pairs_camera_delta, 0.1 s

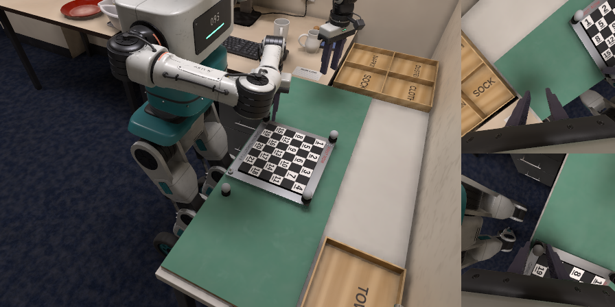R 124 -132 1149, 0 70 72, 98 16 -15, 41. L 352 -307 1183, 1 69 72, -83 40 -38, 40. Base. Camera 788, -1 -69 -72

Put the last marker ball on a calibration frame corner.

R: position x=+0 y=-6 z=-6 | L: position x=+0 y=+0 z=+0 | base forward=+0 left=+0 turn_left=+0.0
